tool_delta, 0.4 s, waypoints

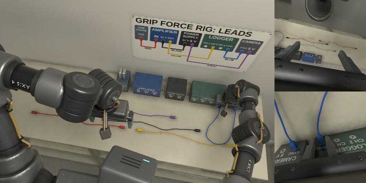R 452 1175 545, 3 99 17, -98 0 18, 29. L -85 689 267, 0 100 0, -98 0 18, 110. Base. Camera 1235, 0 88 47, 100 1 0

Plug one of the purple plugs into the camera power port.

R500500487 L501500500 B500500500
